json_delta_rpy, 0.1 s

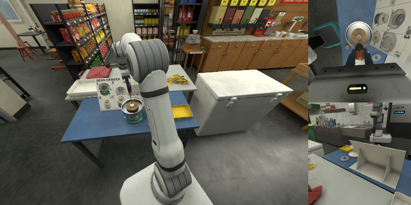R 621 -27 1153, 2 -2 -100, 98 -22 2, 24. Camera -3 110 1558, 64 -35 -68, -48 -88 0

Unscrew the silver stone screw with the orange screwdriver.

{"arm": {"position": {"x": -0.5, "y": 0.3, "z": 0.1}, "rotation": {"roll": 0.0, "pitch": 0.1, "yaw": -0.4}, "grip": 0.13}}
